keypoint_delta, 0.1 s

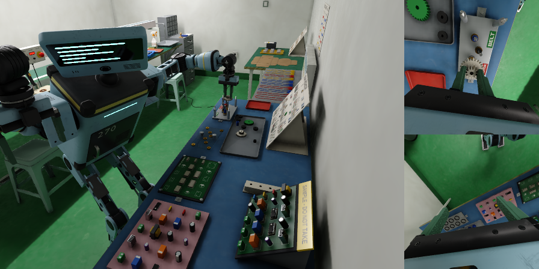R -420 337 525, 0 100 0, 59 0 81, 110. L 146 567 1429, 0 100 0, -91 0 42, 26. Base. Camera 682, -1 51 86, 100 2 0

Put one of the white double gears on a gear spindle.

R500500500 L500504500523499489477499511
